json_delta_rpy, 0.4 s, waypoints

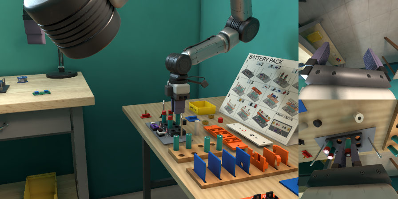R 206 -259 97, 0 0 -100, -51 86 0, 17. L 442 193 394, 0 0 -100, 0 100 0, 94. Base. Camera 56 836 439, 22 -94 -26, -97 -23 -1

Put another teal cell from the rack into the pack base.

{"right": {"position": {"x": 1.0, "y": 0.4, "z": -2.7}, "rotation": {"roll": 0.1, "pitch": 0.0, "yaw": 0.0}, "grip": 0.09}}
